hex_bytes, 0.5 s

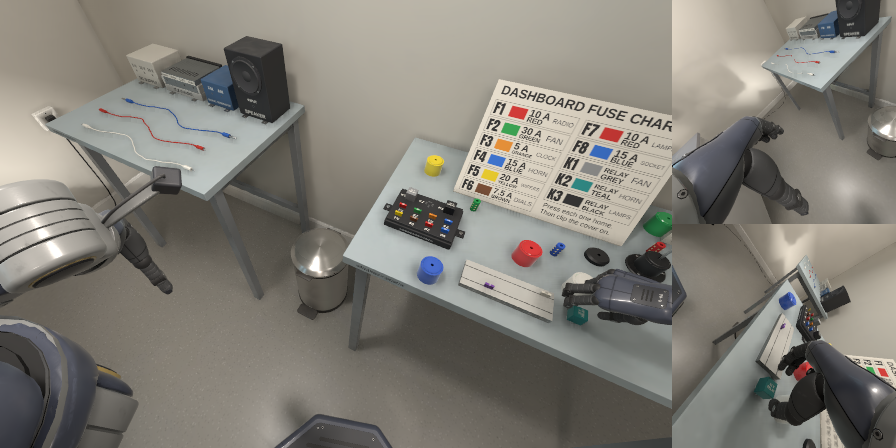R 493 564 250, 10 95 30, -87 -7 49, 45, tips 15 17 124, 24 77 125, 6 77 125, -10 40 66, -21 39 59. L -286 391 247, 7 100 7, 71 0 -71, 96, tips 15 12 123, 21 -106 124, 4 -106 125, -13 -107 122, -28 -104 102. Base. Camera 624, 0 77 63, 100 0 0

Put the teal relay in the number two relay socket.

8617E9920800800800A6880F8267FF7FD7DE7FE8007EC7FE8028017F9800800800800800800800800800000800800800800800800800800800800800800800800800800800800
